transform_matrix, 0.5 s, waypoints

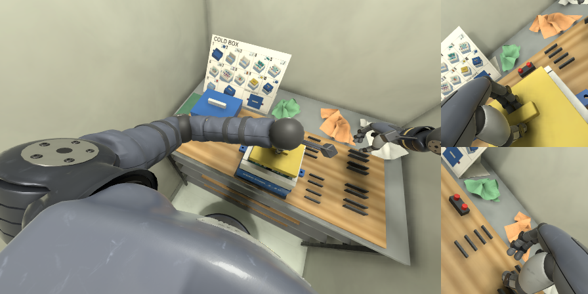R 595 -289 200, 0 0 -100, 94 35 0, 25, tips 15 27 124, 24 67 125, 7 67 125, -10 40 66, -21 39 59. L 450 -29 201, -2 -3 -100, -100 -1 3, 19, tips 15 -29 124, 24 -63 125, 6 -63 125, -10 -43 56, -22 -41 51. Base. Camera 109 30 684, 44 23 -87, 45 -89 0
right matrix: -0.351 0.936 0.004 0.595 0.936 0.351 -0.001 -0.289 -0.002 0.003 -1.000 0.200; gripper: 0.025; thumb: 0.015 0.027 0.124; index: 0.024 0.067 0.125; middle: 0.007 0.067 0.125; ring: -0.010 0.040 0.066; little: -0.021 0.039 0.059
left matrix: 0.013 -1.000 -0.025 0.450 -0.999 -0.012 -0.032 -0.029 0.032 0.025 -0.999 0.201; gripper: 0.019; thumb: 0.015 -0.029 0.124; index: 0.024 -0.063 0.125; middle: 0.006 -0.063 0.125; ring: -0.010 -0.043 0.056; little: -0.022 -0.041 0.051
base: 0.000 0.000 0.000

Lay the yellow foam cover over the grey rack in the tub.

right matrix: -0.351 0.936 0.004 0.595 0.936 0.351 -0.001 -0.288 -0.002 0.004 -1.000 0.200; thumb: 0.016 0.027 0.124; middle: 0.007 0.066 0.125; little: -0.021 0.039 0.058
left matrix: 0.015 -0.999 -0.051 0.449 -0.999 -0.012 -0.053 -0.030 0.052 0.051 -0.997 0.193; gripper: 0.004; thumb: 0.016 -0.045 0.120; index: 0.023 -0.053 0.122; middle: 0.006 -0.055 0.122; little: -0.021 -0.041 0.051
